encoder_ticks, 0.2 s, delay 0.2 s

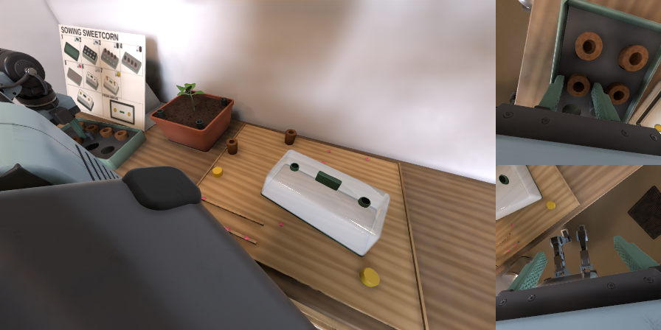R joints 138 32 -59 120 -56 115 -81, 339 -137 271, 0 0 -100, 0 -100 0, 110. L joints -49 49 92 98 -101 99 -93, 111 733 52, -5 10 -99, 86 51 0, 46. Torso joints 325. Base. Head 46 48. Camera 195 57 405, 47 48 -74, 72 -70 0
3621,2414,1379,3410,1412,3360,1129,110,1496,2607,3099,3167,899,3179,986,46,325,0,0,2048,2568,2590

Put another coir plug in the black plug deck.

3621,2415,1379,3410,1412,3360,1129,110,1494,2606,3107,3169,902,3186,986,42,325,0,0,2048,2568,2590
